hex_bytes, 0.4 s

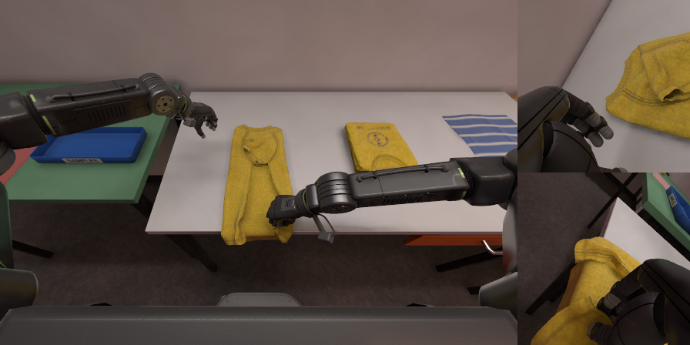R 57 530 206, 0 100 0, -98 0 18, 0, tips 14 35 103, 17 48 105, 3 47 105, -11 42 102, -23 44 92. L -159 441 473, 0 100 1, -57 0 -82, 30, tips 13 -18 105, 17 -60 106, 4 -61 105, -11 -61 102, -23 -63 92. Base. Head 0 54. Camera 1383, 0 81 58, 100 0 0

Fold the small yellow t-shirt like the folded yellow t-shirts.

8D3809832800800800FFF800800800800800800800800800800800800800800800800800800800800800A15800800800800800800800800800800800800800800800800800800800800
